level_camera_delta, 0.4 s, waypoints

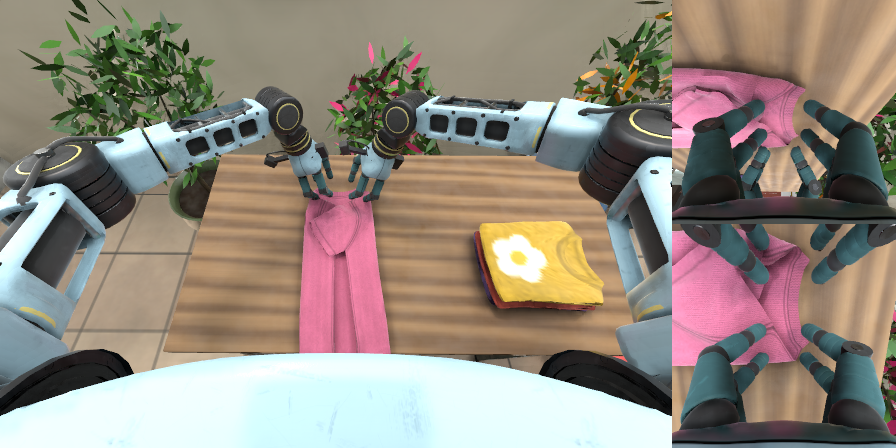R 58 521 399, -31 95 -1, -1 1 100, 35, tips 19 -26 131, 19 26 131, -19 26 132, -19 -26 132. L -34 518 405, 31 95 -1, 0 1 100, 39, tips 19 28 131, 19 -28 131, -19 -28 131, -19 28 131. Base. Head 0 60. Camera 568, 0 87 49, 100 0 0

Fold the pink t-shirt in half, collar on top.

R497526504496501500501t500500500i500500500m500500500r500500500 L500528501496500500501t500500500i500500500m500500500r500500500 B501500500 E500500
